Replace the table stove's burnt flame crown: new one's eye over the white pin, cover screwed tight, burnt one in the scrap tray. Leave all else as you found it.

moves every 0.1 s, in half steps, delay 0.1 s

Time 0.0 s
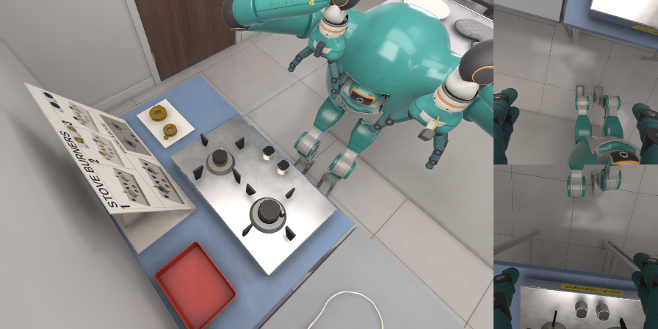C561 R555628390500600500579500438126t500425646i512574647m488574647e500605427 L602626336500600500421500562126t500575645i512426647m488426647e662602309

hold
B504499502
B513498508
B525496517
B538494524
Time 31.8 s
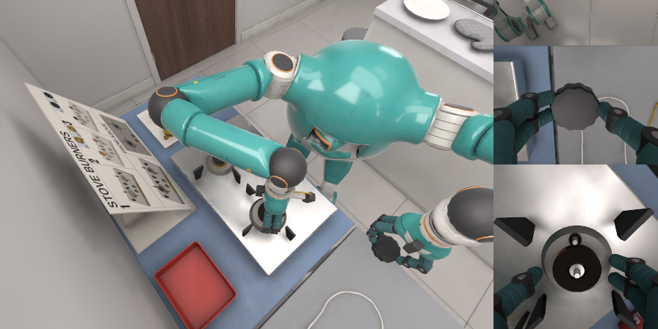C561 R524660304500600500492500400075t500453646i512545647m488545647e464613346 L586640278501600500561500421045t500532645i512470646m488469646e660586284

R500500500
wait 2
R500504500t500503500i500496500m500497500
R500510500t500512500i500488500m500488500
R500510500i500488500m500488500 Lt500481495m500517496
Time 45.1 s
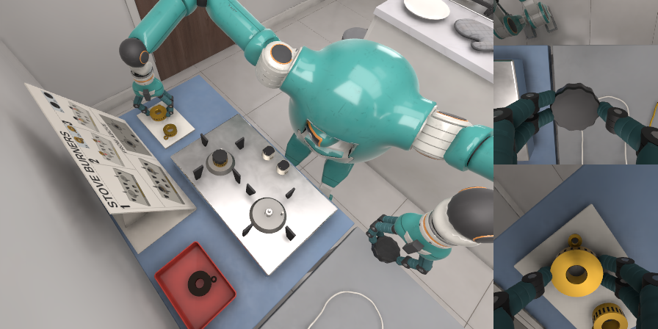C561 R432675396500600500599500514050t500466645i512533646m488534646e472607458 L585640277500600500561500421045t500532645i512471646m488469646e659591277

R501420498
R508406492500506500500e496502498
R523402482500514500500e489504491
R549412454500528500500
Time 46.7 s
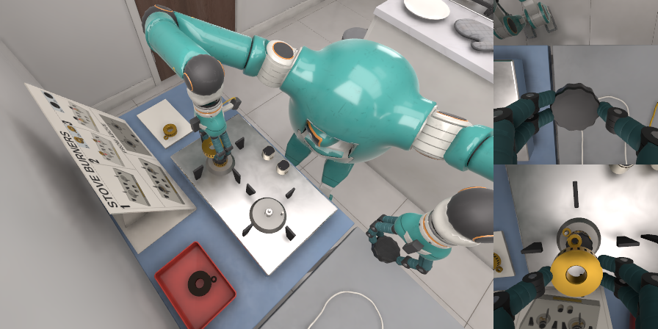C561 R488643340499600500560501420048t500467645i512532646m488533647e452604402 L585640278501600500561500421045t500532645i512471646m488469646e659591277

R589500408499550497500 Lt500481496m500518495
R591502407498550499500
R592502410498550499500
R586502420498548499500e561482407
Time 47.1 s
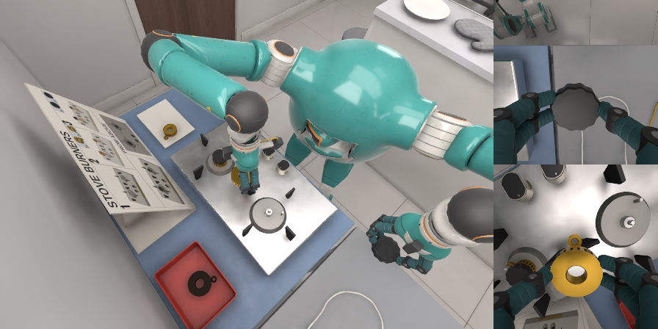C561 R508644319500600501525501403048t500467645i512532646m488533647e459600373 L585640278501600500561500421045t500533646i512471646m488470646e659591277

R571506433498542499500e556486427
R544518460498528499500e535498456
R516532483498512499500
R502536496498504499500
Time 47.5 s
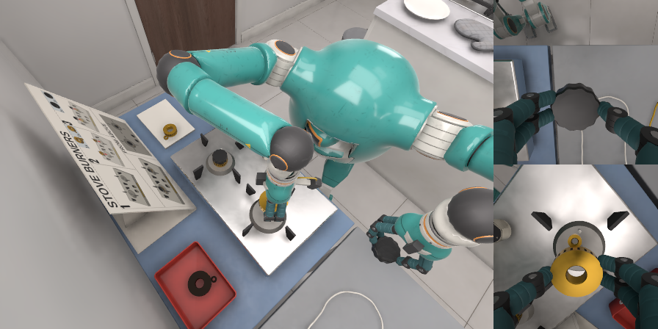C561 R524646305500600501496501400048t500467645i512532646m488533647e471598356 L586640277501600500561500421045t500533646i512471646m488470646e659591277

R500534500
R500524500
R500512500
hold
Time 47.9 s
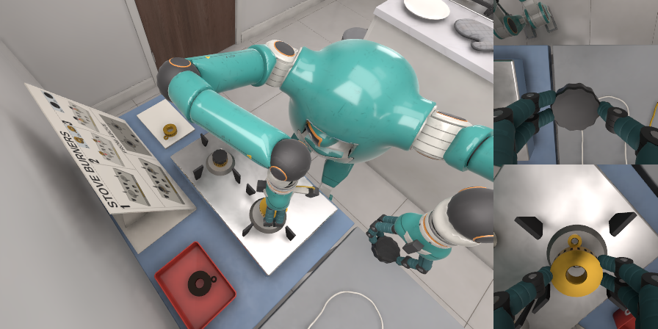C561 R524653304500600500494500400048t500467645i512532646m488533647e470602355 L585640277500600500561500421045t500533646i512471646m488470646e659591277

hold
hold
R498500499
R498502499500502500500
R500506500
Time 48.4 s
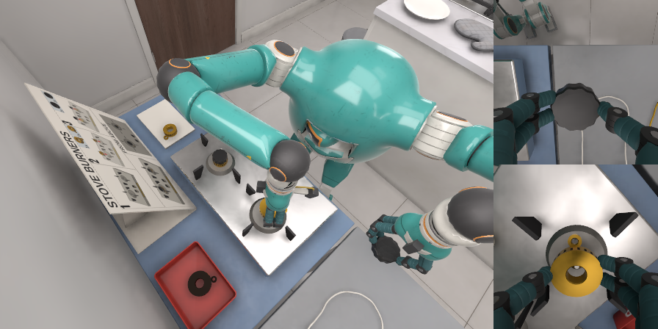C561 R524654304500600500494500400048t500467645i512532646m488533647e470602355 L585640277500600500561500421045t500533646i512471646m488470646e659591277

R500510500
R501516498
R501518498
R500518500
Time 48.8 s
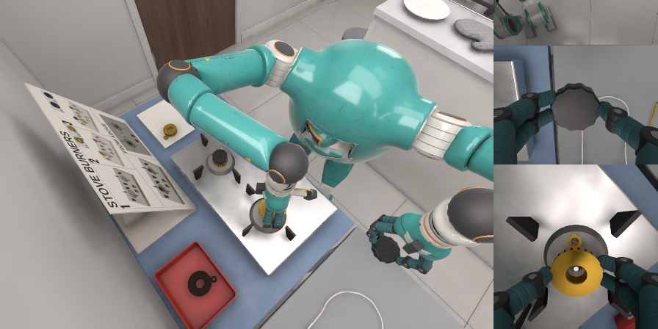C561 R524656304500600500493500400048t500467645i512532646m488533647e470603355 L585640278500600500561500421045t500533646i512471646m488470646e659591277

R499518502
R500518500
R500514500
R500510500
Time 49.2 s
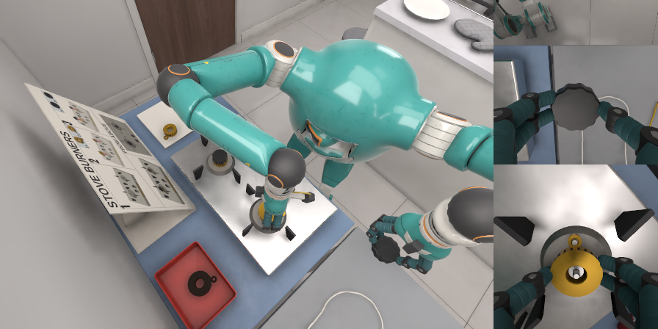C561 R524660304500600500493500400048t500467645i512532646m488533647e469605354 L585640278500600500561500421045t500533646i512471646m488470646e659591277

hold
R500500500
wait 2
R500500500t500512497i500491498m500490498
Rt500499500i500499500m500499500
Rt500499500i500501500m500501500
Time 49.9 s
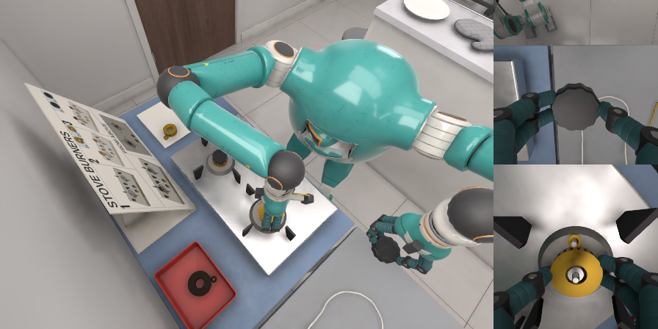C561 R524662304500600500493500400051t500465645i512533646m488534647e469606354 L585640277500600500561500421045t500533646i512471646m488470646e659591277

Rt500498500i500503500m500503500
R499494502t500497500i500504500m500504500
R499486502t500493500i500508500m500508500
R500462500t500491500i500510500m500509500
R500438500i500507500m500506500e510462507
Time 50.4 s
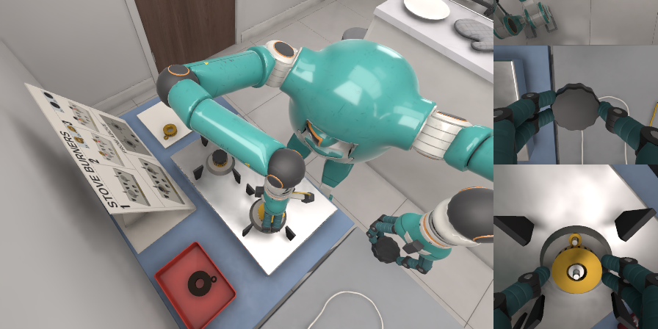C561 R524659304500600500493500400062t500460645i512538646m488539647e469606355 L585640278500600500561500421045t500533646i512471646m488470646e659591277

R497422503 L489500504
R489416510 L472502514e472502485
R467422536 L437504529500502500500e437492479
R444436563 L405506541e404476480
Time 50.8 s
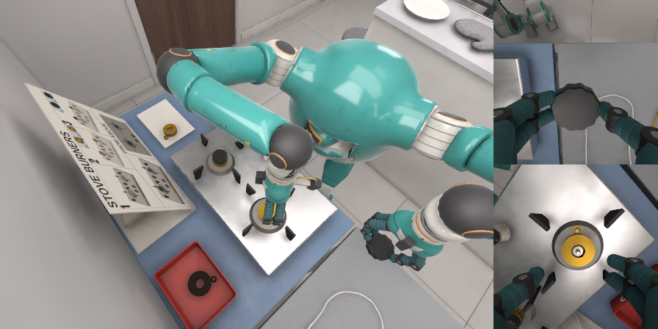C561 R522642306500600500493500400071t500455645i512543646m488543647e470597357 L581641280500600500561500421045t500533646i512471646m488470646e656591276

R425462585 L386504550500502500500e384470486
R415486598 L379506551e373474494
R412498601 L380508550499502502500e371482504
R415500598 L382506549499504502500e376488513
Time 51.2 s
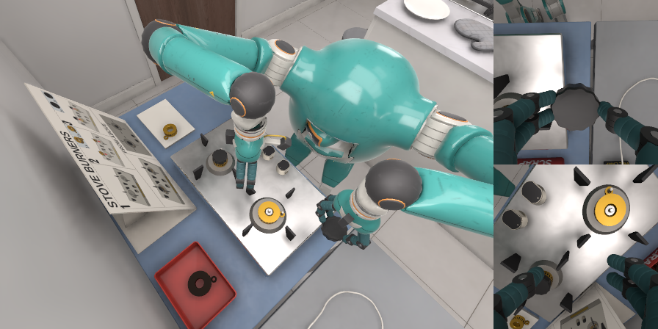C561 R505635325501600499493499400072t500455645i512543646m488544647e460595377 L556642290501600500560499420045t500533646i512471646m488470646e632586273

R417498599 L383504551e378490525
R419498600 L387506553
R427498590 L407510542499502502500
R441498574 L436516526
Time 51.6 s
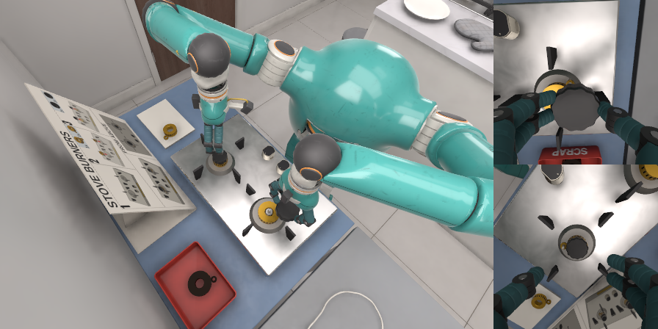C561 R487635347501600499493499400072t500455645i512543646m488544647e453599406 L531644302501600500558499419045t500533646i512471646m488470646e604584278

R465498546 L469528510
R485500520 L491538500
R496500505 L499534497
L499524497
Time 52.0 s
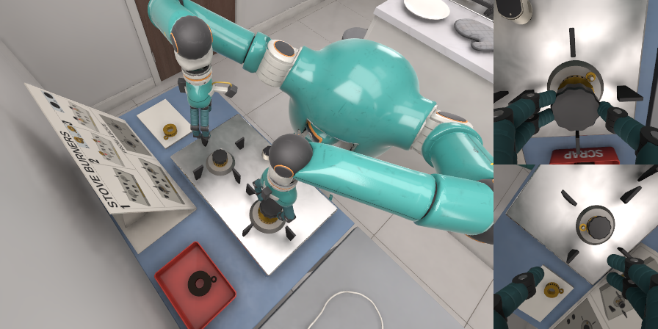C561 R480635356501600500493500400072t500455645i512543646m488544647e454602421 L524651304501600500558499418045t500533646i512471646m488470646e595587280

L500512500
L502504501
hold
L500500500
hold
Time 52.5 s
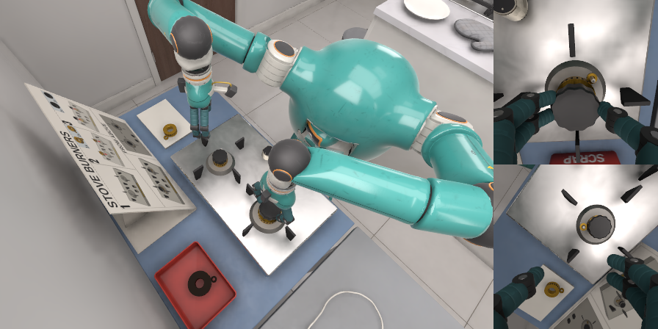C561 R480635356500600500493500400072t500455645i512543646m488544647e454602421 L524653304500600500558500418045t500533646i512471646m488470646e595588280

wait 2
L502500501
L502502501
L500504500
L500508500
L500510500
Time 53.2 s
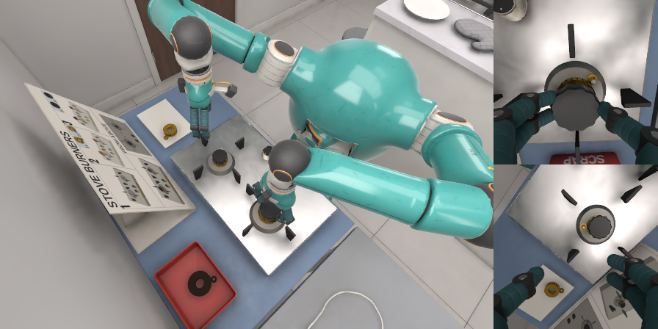C561 R480635356500600500493500400072t500455645i512544646m488544647e454602421 L524654304500600500558500418045t500533646i512471646m488470646e595588279

L500510500
L500510500
L500508500
L502504501
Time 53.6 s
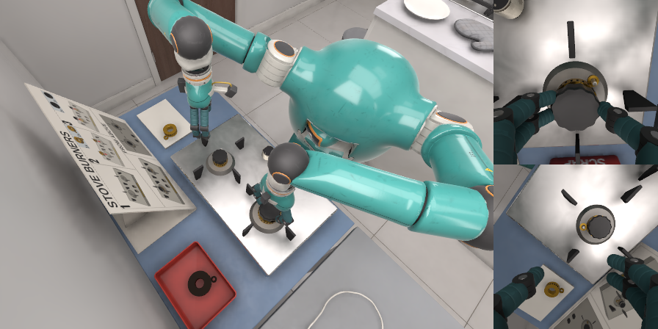C561 R480635356500600500493500400072t500455645i512543646m488544647e454602421 L524656304500600500558500418045t500533646i512471646m488470646e594589279

hold
hold
L500502500501524498500
L500502500501552498500
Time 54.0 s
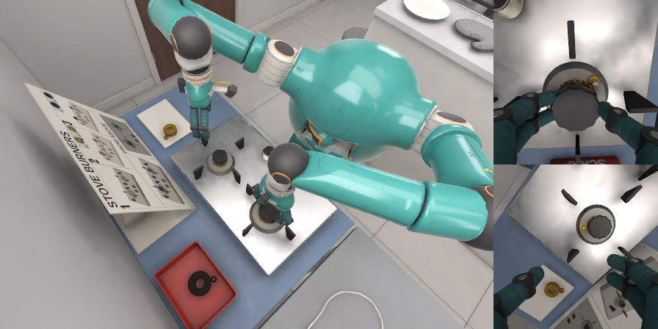C561 R480635356500600500493500400072t500455645i512544646m488544647e454602421 L524656304500600499556499417045t500532646i512471646m488470646e594589279

L501502498502578501500
L501502498502600501500
L501502498500612500500e500518491
L501502498500614500500
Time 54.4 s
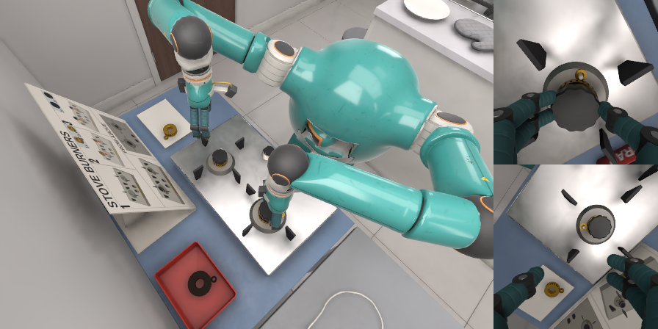C561 R480635356500600500493500400072t500455645i512543646m488544647e454602421 L524657304500600500495500400045t500533646i512471646m488470646e594594277

L501502498500614500500
L500502500500612500500
L500502500500612500500
L498502499500612500500
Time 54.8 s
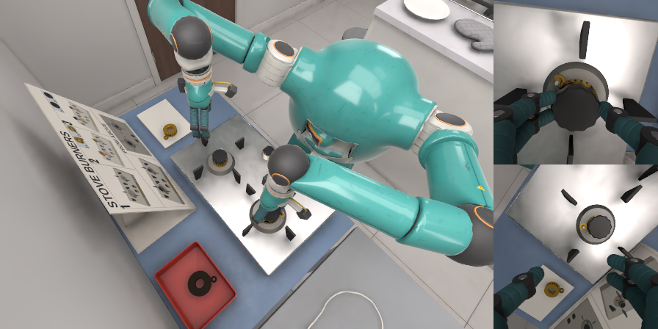C561 R480635356500600500493500400072t500455645i512543646m488544647e454602421 L524657303500600499421499439045t500533646i512472646m488470646e593598275

L498502499501614498500t500480495i500511497m500516495
L498502499501614498500e495518496
L500502500500612500500
L500502500500612500500
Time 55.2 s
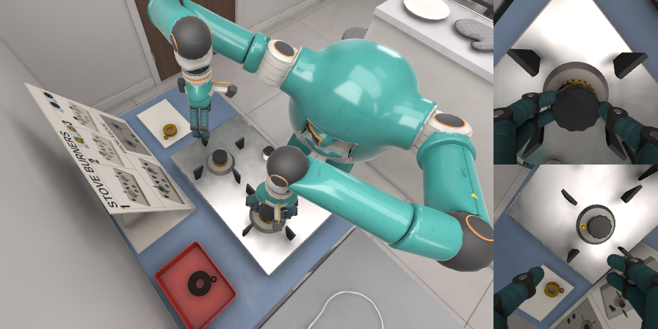C561 R480635356500600500493500400072t500455645i512543646m488544647e454602421 L524657303500600500402500520045t500533646i512472646m488470646e592603273

L499502502500612500500
L501502503500612500500
L501502503498614499500e496512498
L501502503499614497500
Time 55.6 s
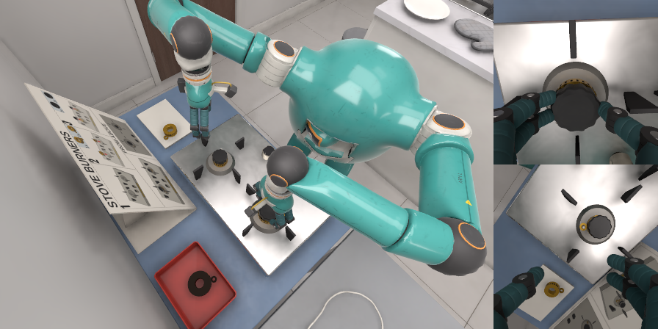C561 R480635356500600500493500400072t500455645i512543646m488544647e454602421 L523657304499600500451499587045t500533646i512472646m488470646e592608272

L501502503499612497500
L501502503500612500500
L504502502500614500500
L504502502500614500500e498508499
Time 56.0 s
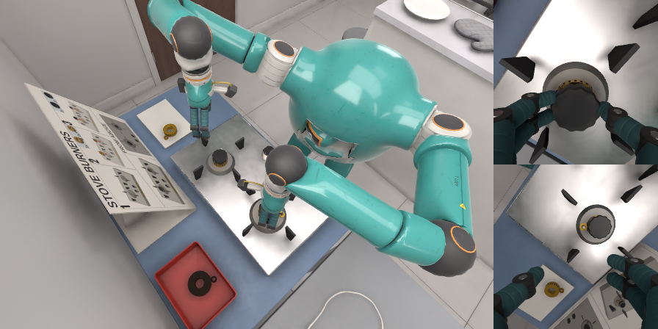C561 R480635356500600500493500400072t500455645i512544646m488544647e454602421 L523657304500600501534500594045t500533646i512471646m488470646e590611272

L502502501500612500500
L502500501500612500500
L502502501498612499500
L502502501497604501500
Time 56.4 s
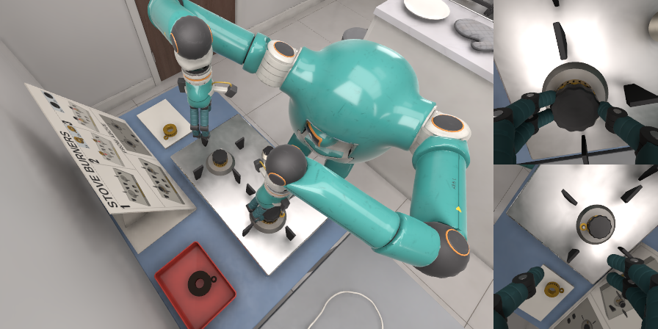C561 R480635356500600500493500400072t500455645i512544646m488544647e454602421 L524657304500600501593499536045t500532646i512471646m488469646e589613272

L502500501500566500500
hold
L500502500500504500500
hold
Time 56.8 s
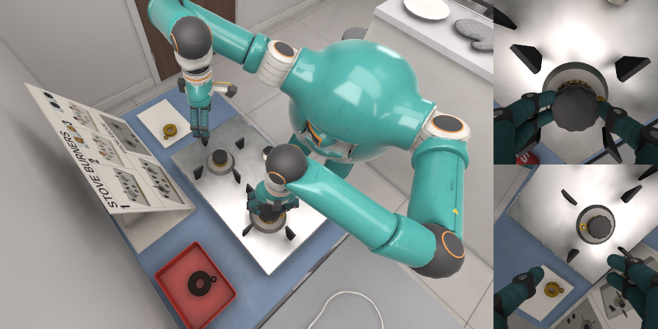C561 R480635356500600500493500400072t500455645i512543646m488544647e454602421 L524657304501600500600499497045t500532646i512471646m488469646e589615272

hold
L500502500500498500500t500485496i500509498m500513497
L500500500t500495499i500503499m500504499
L500500500500496500500t500501500i500499500m500499500
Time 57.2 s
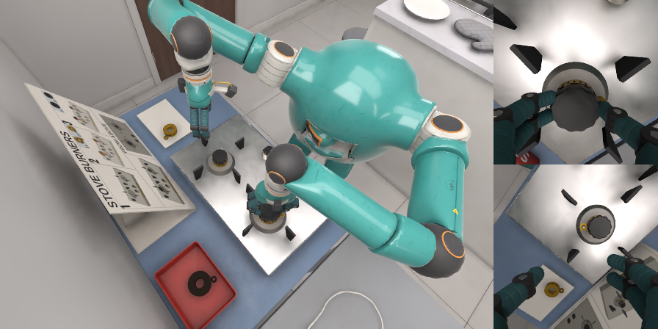C561 R480635356500600500493500400072t500455645i512543646m488544647e454602421 L524657305501600500600499497045t500532646i512471646m488469646e589615272

L500500500499492502500t500502500i500498500m500498500
L500500500499472502500t500503500i500497500m500497500e506486501
L498500499500444500500t500504500i500496500m500496500e507468503
L501500498500416500500t500509500i500489501m500490501
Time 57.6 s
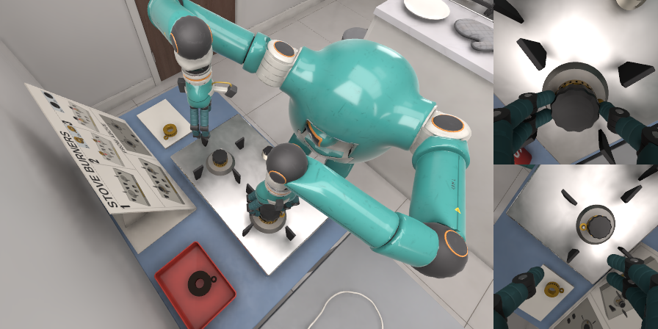C561 R480634356500600500493500400072t500455645i512543646m488544647e454602421 L524657305500600500599500513051t500535646i512468646m488466646e589614272

L501500498500396500500t500507500i500488500m500492501e508478501
L500498500502386501500i500492500m500495501
L500498500500384500500i500498500m500499500
L500500500500386500500
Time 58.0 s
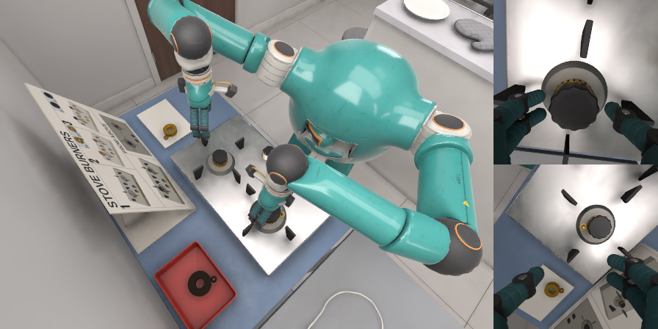C561 R480635356500600500493500400072t500455645i512543646m488544647e454602421 L524657304500600500560500580067t500542646i512457646m488458647e591609273

L500500500499386502500e507478503
L501500498500384500500
L500498500500384500500
L500500500500386500500
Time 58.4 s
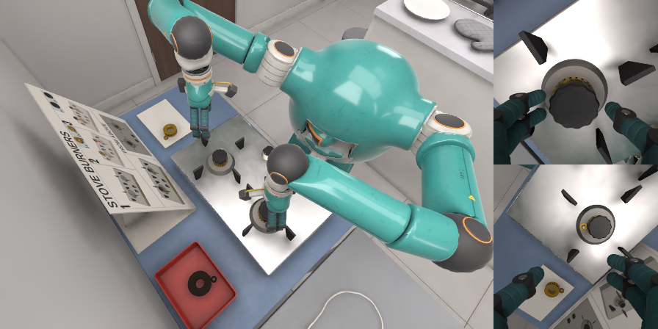C561 R480635356500600500493500400072t500455645i512543646m488544647e454602421 L524657304500600500477500597067t500543646i512458647m488458647e592604273

L500500500500386500500e504478506
L500500500500384500500
L500500500500384500500
L500500500500386500500
